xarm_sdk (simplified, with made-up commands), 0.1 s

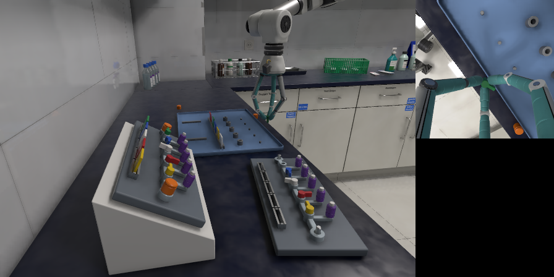R 322 -492 59, 1 0 -100, 13 -99 0, 8, tips 0 -10 198, 9 6 198, -8 5 198. Base. Camera 883 165 326, -41 -83 -38, -89 45 -2
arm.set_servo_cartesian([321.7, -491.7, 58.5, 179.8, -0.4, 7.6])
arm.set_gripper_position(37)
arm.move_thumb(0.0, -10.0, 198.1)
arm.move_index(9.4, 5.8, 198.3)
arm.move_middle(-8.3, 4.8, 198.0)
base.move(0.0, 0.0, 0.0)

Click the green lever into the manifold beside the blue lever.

arm.set_servo_cartesian([361.4, -428.8, 67.1, 179.4, -0.6, 0.6])
arm.set_gripper_position(0)
arm.move_thumb(0.0, 1.0, 194.2)
arm.move_index(-6.8, -4.2, 191.3)
arm.move_middle(7.0, -3.8, 191.5)
